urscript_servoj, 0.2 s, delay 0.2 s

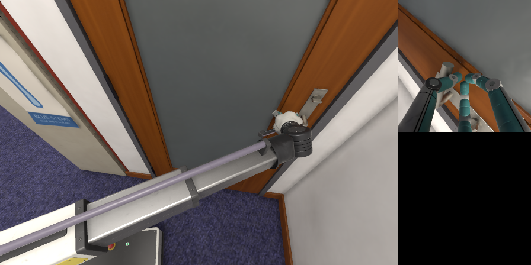R joints 72 196 194 53 -56 -70, 499 -872 1013, 80 -33 -50, 49 -13 86, 6, tips 0 -14 148, 8 5 147, -9 5 147. Torso joints 656. Camera 55 -494 1542, 60 -5 -80, -10 -100 -1
servoj([1.2606, 0.196, 0.194, 0.9198, -0.9742, -1.2291])
rq_move(244)
set_thumb([0.000, -0.014, 0.148])
set_index([0.008, 0.005, 0.147])
set_middle([-0.009, 0.005, 0.147])
set_torso([0.656])

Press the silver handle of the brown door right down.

servoj([1.3116, 0.182, 0.180, 1.0739, -0.9792, -1.2829])
rq_move(241)
set_thumb([0.000, -0.015, 0.148])
set_index([0.010, 0.006, 0.147])
set_middle([-0.010, 0.006, 0.147])
